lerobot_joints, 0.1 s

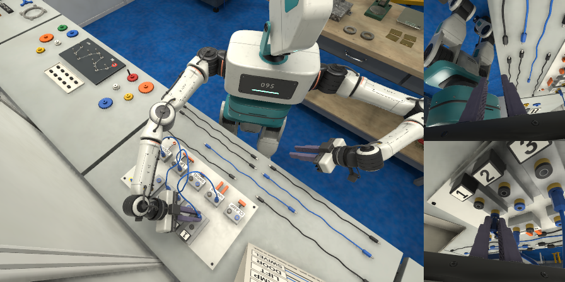R joints 89 23 -107 29 -35 88 78, 603 -175 924, -14 63 -76, -97 -22 0, 14. L joints 100 69 -97 118 -45 79 -76, 299 165 1006, -35 -57 -74, 86 -52 0, 28. Torso joints 350. Base. Camera 737 -93 1767, -48 -9 -87, -19 98 0
{"right_j1.pos": 88.9, "right_j2.pos": 22.8, "right_j3.pos": -106.7, "right_j4.pos": 28.6, "right_j5.pos": -35.5, "right_j6.pos": 88.2, "right_j7.pos": 78.1, "right_grip.pos": 11, "left_j1.pos": 100.2, "left_j2.pos": 69.5, "left_j3.pos": -97.3, "left_j4.pos": 118.2, "left_j5.pos": -45.0, "left_j6.pos": 78.8, "left_j7.pos": -76.4, "left_grip.pos": 22, "t1.pos": 350.2, "forward.pos": 0.0, "left.pos": 0.0, "turn_left.pos": 0.0}

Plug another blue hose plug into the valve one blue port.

{"right_j1.pos": 88.3, "right_j2.pos": 22.0, "right_j3.pos": -106.8, "right_j4.pos": 27.5, "right_j5.pos": -35.7, "right_j6.pos": 87.9, "right_j7.pos": 77.6, "right_grip.pos": 0, "left_j1.pos": 100.2, "left_j2.pos": 69.3, "left_j3.pos": -97.3, "left_j4.pos": 118.0, "left_j5.pos": -45.0, "left_j6.pos": 78.9, "left_j7.pos": -76.5, "left_grip.pos": 22, "t1.pos": 349.9, "forward.pos": -0.1, "left.pos": 0.0, "turn_left.pos": 0.0}
